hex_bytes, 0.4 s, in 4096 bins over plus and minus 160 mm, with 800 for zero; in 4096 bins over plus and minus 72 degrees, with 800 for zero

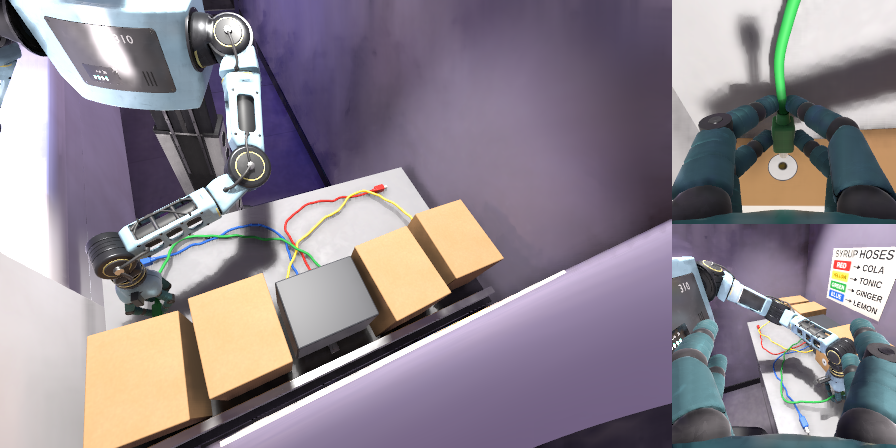R -566 382 385, 99 7 7, 7 2 -100, 112, tips 19 -66 131, 19 66 131, -19 66 131, -19 -66 131. L -337 780 212, 4 99 -12, 94 0 34, 2, tips 18 7 132, 19 -11 131, -19 -16 130, -19 15 131. Base. Camera 1689, 12 85 52, 99 -13 0

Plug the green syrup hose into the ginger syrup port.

80080080080080080000080080080080080080080080080080080080071B7FC83B7FE810823FFF800800800800800800800800800800800800800800800
